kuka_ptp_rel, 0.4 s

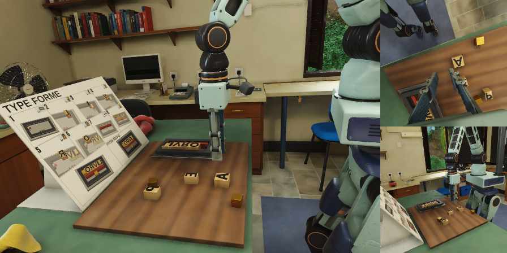R joints -25 26 8 119 -7 35 32, 382 218 963, 0 -1 -100, -11 99 -1, 35. Torso joints 430. Base. Camera 188 792 1241, 40 -85 -33, -91 -40 -9

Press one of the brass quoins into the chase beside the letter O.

PTP_REL {A1 -13.11, A2 1.42, A3 0.20, A4 -1.84, A5 -0.10, A6 0.24, A7 15.30}
